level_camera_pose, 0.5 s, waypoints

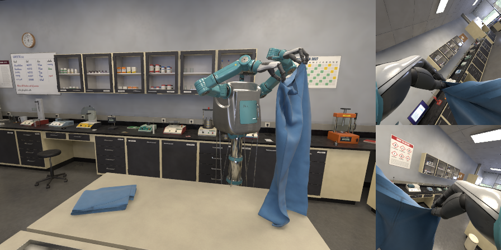R 501 -82 955, 64 76 -12, 37 -45 -81, 0, tips 13 37 125, 21 47 125, 2 47 126. L 679 -187 1081, 37 77 -52, -44 64 63, 0, tips 15 -40 126, 23 -50 126, 6 -52 126. Base. Camera 778, 0 18 98, 100 -1 0
R625480489564576488537455419000t500500500i500500500m500500500 L670453520537577448456564563000t500500500i500500500m500500500 B500500500

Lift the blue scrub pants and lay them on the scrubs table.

R627489492575566502533465412000t505531486i498482491m503490494 L667452518535577447457564564000t504466484i495521490m499511494
